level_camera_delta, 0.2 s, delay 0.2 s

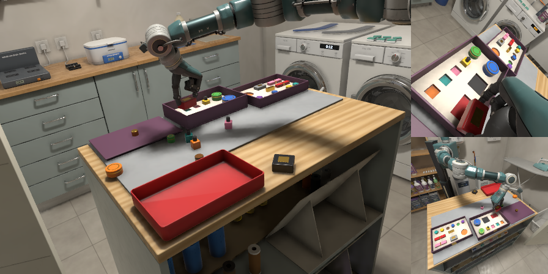R -98 347 973, -8 99 -7, 71 10 70, 34, tips 15 14 124, 15 80 125, 6 45 63, -10 42 56, -22 42 51. Base. Camera 449, -5 45 89, 99 10 0

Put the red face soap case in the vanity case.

R516533524500518499485t500512499i501488499m500500500r499500501l500500500 B500500500
